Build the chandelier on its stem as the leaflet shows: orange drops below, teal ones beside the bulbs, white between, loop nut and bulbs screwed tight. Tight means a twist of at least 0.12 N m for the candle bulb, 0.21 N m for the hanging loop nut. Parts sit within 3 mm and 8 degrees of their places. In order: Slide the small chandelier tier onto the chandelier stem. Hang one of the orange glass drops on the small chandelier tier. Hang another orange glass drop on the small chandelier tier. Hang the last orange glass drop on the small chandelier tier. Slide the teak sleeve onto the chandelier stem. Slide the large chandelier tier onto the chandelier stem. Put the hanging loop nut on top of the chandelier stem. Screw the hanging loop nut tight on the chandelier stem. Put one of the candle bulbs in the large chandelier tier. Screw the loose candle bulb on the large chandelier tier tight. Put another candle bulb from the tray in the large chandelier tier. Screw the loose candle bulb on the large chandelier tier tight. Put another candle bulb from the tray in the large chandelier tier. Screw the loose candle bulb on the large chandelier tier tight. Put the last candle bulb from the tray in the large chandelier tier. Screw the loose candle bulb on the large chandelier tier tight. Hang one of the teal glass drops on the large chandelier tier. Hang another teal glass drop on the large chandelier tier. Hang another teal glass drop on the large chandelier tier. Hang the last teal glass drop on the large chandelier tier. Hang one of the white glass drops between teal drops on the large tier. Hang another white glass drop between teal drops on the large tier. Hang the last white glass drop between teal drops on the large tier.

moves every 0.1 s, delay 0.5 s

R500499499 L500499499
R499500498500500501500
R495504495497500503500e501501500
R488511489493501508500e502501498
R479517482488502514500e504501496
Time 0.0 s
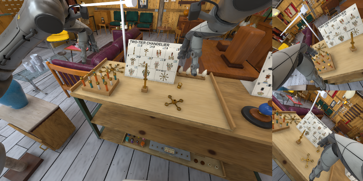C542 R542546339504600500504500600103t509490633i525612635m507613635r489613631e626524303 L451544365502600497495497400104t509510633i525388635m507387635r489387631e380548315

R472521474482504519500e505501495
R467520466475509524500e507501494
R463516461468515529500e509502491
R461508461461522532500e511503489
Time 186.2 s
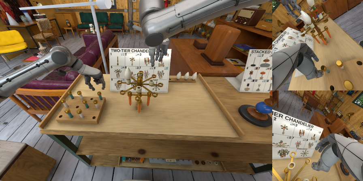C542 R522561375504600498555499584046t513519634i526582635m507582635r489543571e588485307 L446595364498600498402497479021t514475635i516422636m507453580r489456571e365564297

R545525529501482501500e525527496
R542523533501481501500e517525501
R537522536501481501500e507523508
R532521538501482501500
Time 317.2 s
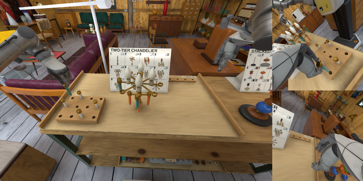C542 R586555356503600498546500589046t513519634i525582635m507582635r489544571e641503265 L401582365497600500406497535007t516466634i517433635m507453572r489455563e364552296

L547480481500506499500t501487496
L549482481500506499500t501487496
L549483481499506499500t501487497e516494518
L550483481499506499500t501487497e518493519
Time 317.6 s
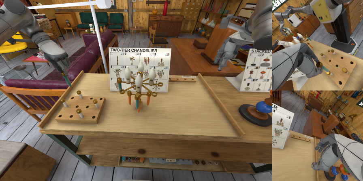C542 R586554356503600498546500589046t513519634i525582635m507582635r489544571e641503265 L411566361496600500411496545007t516466634i517433635m507452569r489454561e366544299

L550482483500506499500t501487496e522493522
L551481486500507499500t501487496
L552481490500507499500t501487496
L552482492500506499500t501487496
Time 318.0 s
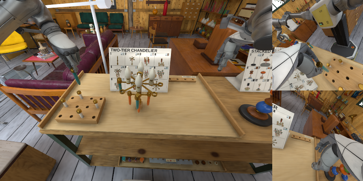C542 R586554356503600498546500589046t513519634i525582635m507582635r489544571e641503265 L434556353496600501416496554007t516466634i517433635m507452567r489454560e371541306

L552483494500506499500t501487496
L552483497500506499500t501487496e542489525
L553482500500506499500t501487496e547486524
L553482502500507499500t501487496e551486522
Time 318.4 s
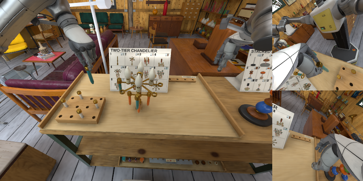C542 R586555356503600498546500589046t513519634i525582635m507582635r489544571e641503265 L455548347496600501422496562007t516466634i517433635m507452567r489454560e383538317

L552483504500507499500t501487496
L552484506500506499500t501487496
L552484507501506499500t501487496
L552484506501506499500t501487496
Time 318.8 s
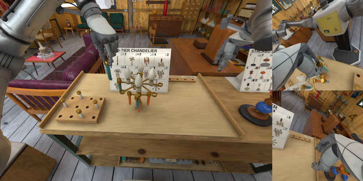C542 R585555356503600498546500589046t513519634i525582635m507582635r489544571e641503265 L478541345496600501428497569007t516466634i517433635m507452567r489454560e401533328

L551486506501506499500t501487496e559484503
L549491506501507499500t501487496e559484499
L543507506501508499500t501487496e551496498
L535525506501509499500t501487496e540507499
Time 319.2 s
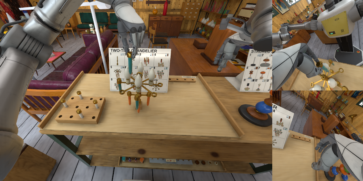C542 R585555356503600498546500589046t513519634i525582635m507582635r489544571e641503265 L501534348496600500435497576007t516466634i517433635m507452567r489454560e425526335

L521540504501508499500t501487496e521513502
L508546502501506499500t501487496e503519504
L500539500501505499500t501487496e499520505
L498526499t501487496
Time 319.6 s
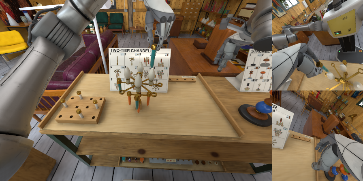C542 R585555356503600498546500589046t513519634i525582635m507582635r489544571e640503265 L523529351497600500443498582007t516466634i517433635m507452567r489454560e449521335

L499513498t501487496
L499504498500501500500t501487496
Lt501487496
Lt501487496
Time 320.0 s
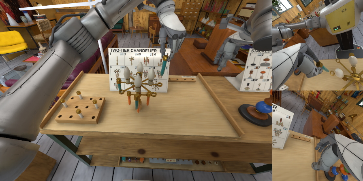C542 R585555356503600498546500589046t513519634i525582635m507582635r489544571e640503265 L531544353497600501452497588007t516466634i517433635m507452567r489454560e453525336

Lt501487496
Lt501487496
Lt501487496
Lt501487496
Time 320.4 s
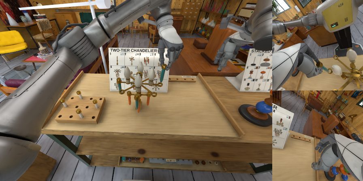C542 R585555356503600498546500589046t513519634i525582635m507582635r489544571e640503265 L531552353497600502455497589007t516466634i517433635m507452567r489454560e452530337

Lt501487496
Lt501487496
Lt501487496
Lt500487496
L498499499t500487496
L497499499t500487496
L497499498t500487496
Lt500487496
Lt500487496
Lt500487496
L499505499t500487496
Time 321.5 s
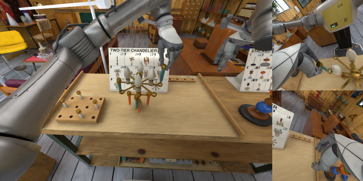C542 R585555356503600498546500589046t513519634i525582635m507582635r489544571e640503265 L531552353497600501455497589007t516466634i517433635m507452567r489454560e452530337

L499518499t500487496
L499531499t500487496
L499538499t500487496e495523503
L499538499t500487496e495523502
L498532499t500487496e497519502
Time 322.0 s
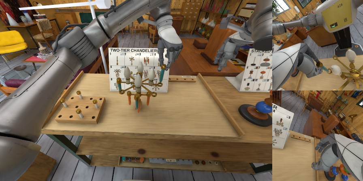C542 R585555356503600498546500589046t513519634i525582635m507582635r489544571e640503265 L530552353497600501455497589007t516466634i517433635m507452567r489454560e452530337

L498521498t500487496
L499508499t500487496
L499502499t500487496
Lt500487496
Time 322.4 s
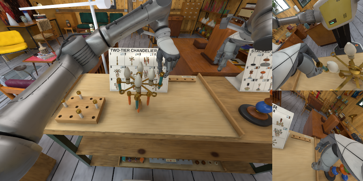C542 R585555356503600498546500589046t513519634i525582635m507582635r489544571e640503265 L531564353497600501455497589007t516466634i517433635m507452567r489454560e450538338

Lt500487496
Lt500487496
Lt500487496
Lt500493498i501507498
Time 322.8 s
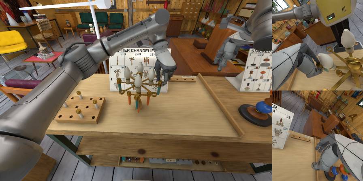C542 R585555356503600498546500589046t513519634i525582635m507582635r489544571e640503265 L531574353497600501455497589007t516466634i517433635m507452567r489454560e448543338

L498499498t500499500i500501500
Lt500501500i500499500
hold
Lt500501500i500499500
hold
L499492499t500504500i500496500
L499477499501499500500t499507500i500493500m500501505r500502505
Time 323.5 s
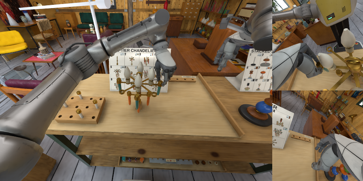C542 R585555356503600498546500589046t513519634i525582635m507582635r489544571e640503265 L530574353497600501455497589009t516467634i516432636m507452567r489454560e448544339

L499461499
L499450498500498500500i500496500m500502508r500501506
L497446497500497500500m500501508r500501506e506467495
L493447495500497500500r500501506e501467494
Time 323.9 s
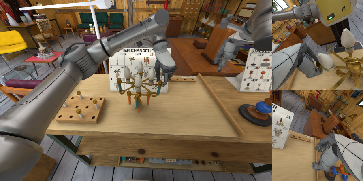C542 R585555356503600498546500589046t513519634i525582635m507582635r489544571e640503265 L530574353497600501455497589011t515468634i516431636m507452567r489454560e448544339

L482458490500496500500
L467479485500496500500m500499502
L455500481500496500500
L452515478499497500500e443516498
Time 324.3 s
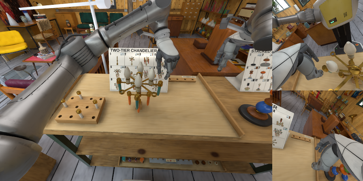C542 R585555356503600498546500589046t513519634i525582635m507582635r489544571e640503265 L530559353497600502453497588020t514475634i516424636m507453573r489456565e450535338

L453522479499497500500
L453524481499497500500
L453525484499498500500
L452526487499498500500
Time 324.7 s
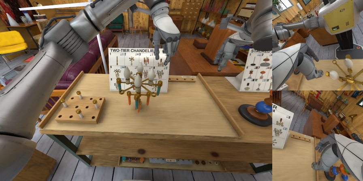C542 R585555356503600498546500589046t513519634i525582635m507582635r489544571e640503265 L521543348497600503448496585021t514475634i516423636m507453580r489457571e436527337

L453526491499497500500e453519483
L453526495499497500500e456517481
L452526500499497501500e459516479
L452526504499497501500e464516479
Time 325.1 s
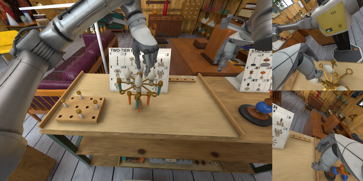C542 R585555356503600498546500589046t513519634i525582635m507582635r489544571e641503265 L501552340497600503444496583021t514475634i516423636m507453580r489457571e413535333

L452526508e467516478
L453524512499498500500e471513479
L455524515500497500500
L455526515500497501500
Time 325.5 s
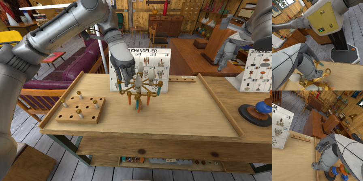C542 R586555356503600498546500589046t513519634i525582635m507582635r489544571e641503265 L484562337498600503441497580021t514475634i516423636m507453580r489457571e397541327

L459530514500498501500
L467534510500497501500
L477534505
L489528501501498501500
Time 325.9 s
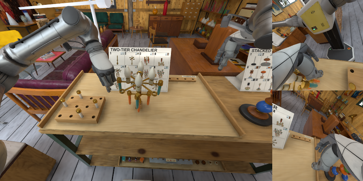C542 R586554356503600498546500589046t513519634i525582635m507582635r489544571e641503265 L461574341498600501437498578021t514475634i516423636m507453580r489457571e379548314

L497519500
L500509499
L500501499
hold
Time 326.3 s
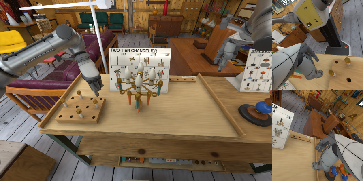C542 R586555356503600498546500589046t513519634i525582635m507582635r489544571e641503265 L445588347497600500434498575021t514475634i517423636m507453580r489457571e372555308

hold
hold
hold
hold
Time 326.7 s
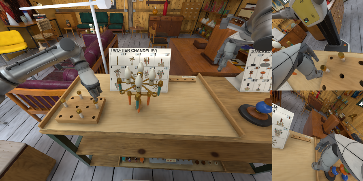C542 R586555356503600498546500589046t513519634i525582635m507582635r489544571e641503265 L444595347497600501433497574021t514475634i516423636m507453580r489457571e372557307

hold
hold
L501499499
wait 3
L500510499e501502501
L500519499t500498500i499502500
L499519499t501495500i500506500
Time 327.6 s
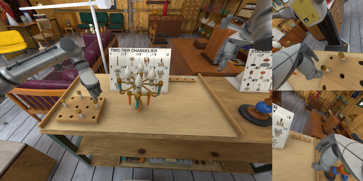C542 R586555356503600498546500589046t513519634i525582635m507582635r489544571e641503265 L444595347497600501433497574021t514475634i516423636m507453580r489457571e372557307

L499515499t501492500i500509500
L499509499t502490500i501510500
Lt501490500i500506500
Lt500499500i500502500
Lt500497498i501508497m500500499r500500499
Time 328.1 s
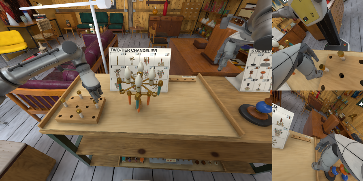C542 R586554356503600498546500589046t513519634i525582635m507582635r489544571e641503265 L444599347497600501433497574021t514475634i516423636m507453580r489457571e372558307

Lt500492497i502513496m500500496r500500497
Lt501486495i502515495
L500496498t501485496i502513496m500500497r500500497
L500482499t501485496m500500497r500500497
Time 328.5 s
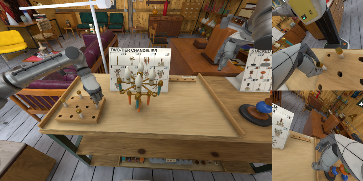C542 R586554356503600498546500589046t513519634i525582635m507582635r489544571e641503265 L443603347497600501433497574008t516466635i516431636m507453580r489457571e372560306

L500467499t501486496m500500497r500500497
L504455498t501486496m500500497r500500497
L511450497t501486496m500500497r500499497
L521453495t501486496m500500497r500499497
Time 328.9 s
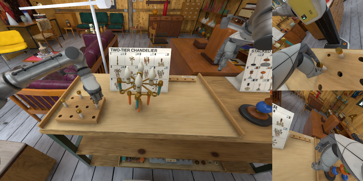C542 R586554356503600498546500589046t513519634i525582635m507582635r489544571e641503265 L443603347497600501433497574008t516468634i517434635m507453577r489456569e372560306

L530458493t501486496m500500497r500499497e518480517
L534460491t501486496m500500497r500499498
L535460491t501486496m500499497
L535460492t501486496r500498499
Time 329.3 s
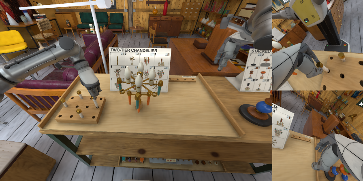C542 R586554356503600498546500589046t513519634i525582635m507582635r489544571e641503265 L444591347497600502433497574007t516467634i517434635m507453574r489456565e372555307

L535459492t501486496
L534459492t501486496
L534462492t501486496e528478516
L534472492t501486496e528482515
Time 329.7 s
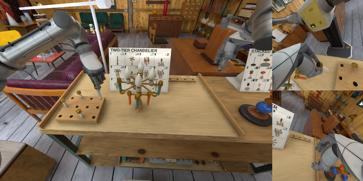C542 R586554356503600498546500589046t513519634i525582635m507582635r489544571e641503265 L458570344496600502433496574008t516467634i517434635m507452569r489455561e381544315

L532484491t501486496e525489513
L521501494t501486496e513500507
L508513498t501486496
L500512499t501486496
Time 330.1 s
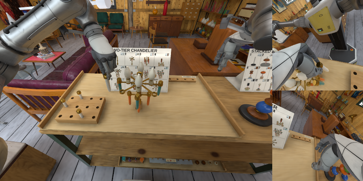C542 R586554356503600498546500589046t513519634i525582635m507582635r489544571e641503265 L471555342496600501433496574008t516467634i517434635m507451568r489453560e389538321

Lt501486496
Lt501486496
Lt501486496
Lt501486496
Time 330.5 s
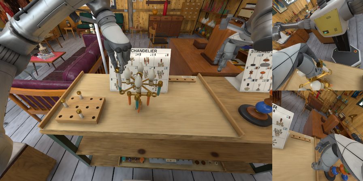C542 R585555356503600498546500589046t513519634i525582635m507582635r489544571e640503265 L484549339496600501433496574008t516467634i517434635m507451568r489453560e398533327

Lt501486496
Lt501486496
Lt501486496
Lt501486496
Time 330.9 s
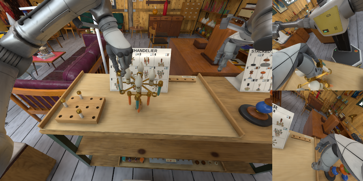C542 R586555356503600498546500589046t513519634i525582635m507582635r489544571e641503265 L484551339497600501433497574008t516467634i517434635m507451568r489453560e398534326

Lt501486496
Lt501486496
Lt501486496
Lt501486496
L498499499t501486496
Lt501486496
Lt501486496
Lt501486496
Lt501486496
L500502499t501486496
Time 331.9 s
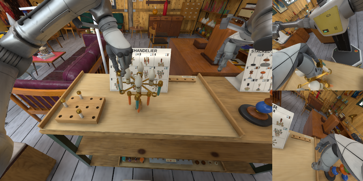C542 R585555356503600498546500589046t513519634i525582635m507582635r489544571e641503265 L484551339497600501433497574008t516467634i517434635m507451568r489453560e398534326

L501506499t501486496
L500514499t501486496
L499523499t501486496
L499531499t501486496
L499535498t501486496
L500533498t501486496
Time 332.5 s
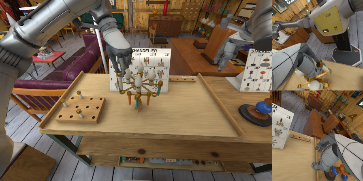C542 R585555356503600498546500589046t513519634i525582635m507582635r489544571e641503265 L484553339496600501433497574008t516467634i517434635m507451568r489453560e398535327

L500527498t501486496e498515500
L500518499t501486496e499509500
L499507499t501486496e500504501
Lt501486496e500500500
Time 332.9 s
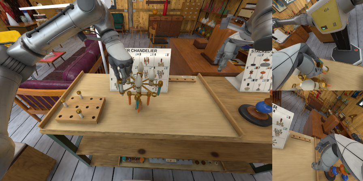C542 R585555356503600498546500589046t513519634i525582635m507582635r489544571e641503265 L484563339496600501433497574008t516467634i517434635m507451568r489453560e397540326

Lt501486496
Lt501486496
Lt501486496
Lt501486496
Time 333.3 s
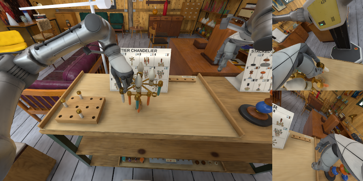C542 R585555356503600498546500589046t513519634i525582635m507582635r489544571e641503265 L485574339496600501433497574008t516467634i517434635m507451568r489453560e395547326

L499500499t500493498i501507498
Lt500499500i500501500
L499500499t500501500i500499500
L499500499
Lt500501500i500499500
hold
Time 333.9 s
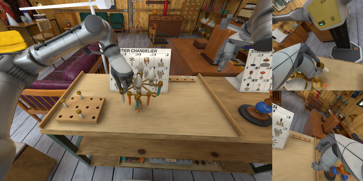C542 R586555356503600498546500589046t513519634i525582635m507582635r489544571e641503265 L485574339497600501433497574008t516467634i517434635m507451568r489453560e395547326

L499491499t499505500i500495500m500500501
L497477498t499507500i500492500m500499504r500502505
L487474497500498500500m500500505
L470485494500495500500t500502500m499500506r500501506
L456499493500494500500m499501506r500501506
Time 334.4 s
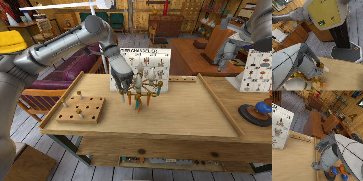C542 R585555356503600498546500589046t513519634i525582635m507582635r489544571e641503265 L484574339497600501433497574011t515469634i517432636m507451568r489453560e395547326

L450510492499495500500m500501504
L450516492499495500500m500500502r500501503e461505467
L452519492500495500500m500500502r500501502e464503466
L453518492500495500500m500500502e467502465
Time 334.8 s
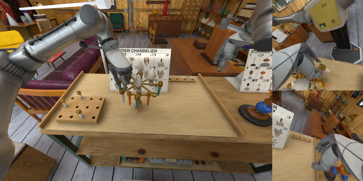C542 R585555356503600498546500589046t513519634i525582635m507582635r489544571e641503265 L481567338497600501431497573022t514476634i517424636m507451572r489455565e389543322

L453517492500496501500m500500502e471501465
L453518492499496501500m500500502e473499463
L454520493499495500500
L459524494500495500500m500501501
